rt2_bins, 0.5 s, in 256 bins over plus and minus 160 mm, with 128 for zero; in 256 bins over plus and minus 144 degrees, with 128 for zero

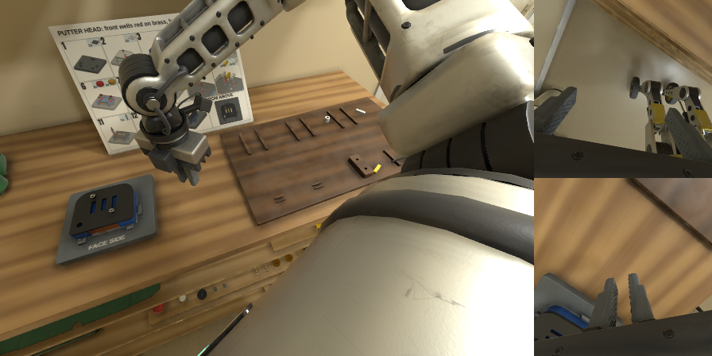R 417 -133 76, 7 -2 -100, -89 -46 -6, 15. L 310 342 224, 0 0 -100, -7 -100 0, 110. Base. Head -44 51. Camera 95 -53 430, 46 -43 -78, -69 -72 0

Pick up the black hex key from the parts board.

0 90 43 129 128 125 119 219 128 128 128 128 128 128 0 128 128 128 128 128
